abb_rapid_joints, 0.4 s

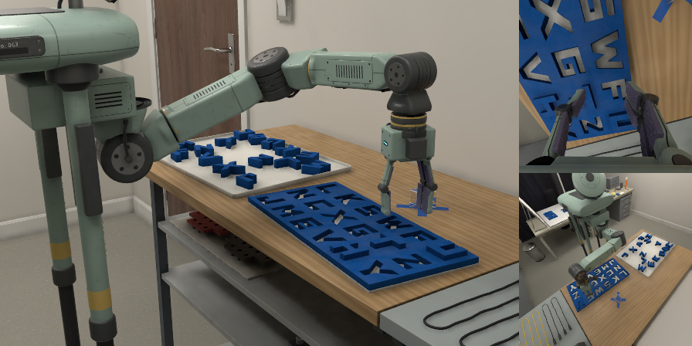R joints 11 114 92 74 67 94 -156, 606 -450 79, 1 0 -100, 95 -33 1, 63. Torso joints 540. Base. Camera -226 -1324 517, 49 82 -30, 86 -52 -2
MoveAbsJ [10.6,114.0,92.1,74.3,66.8,94.2,-156.3], vmax, fine, tool0;
g_MoveTo 63.4;
Set_torso [540.0];
Set_base [0.0,0.0,0.0];

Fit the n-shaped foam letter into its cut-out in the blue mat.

MoveAbsJ [-10.6,113.5,83.3,95.9,65.7,94.0,-144.2], vmax, fine, tool0;
Set_torso [541.6];
Set_base [0.0,-0.1,0.0];
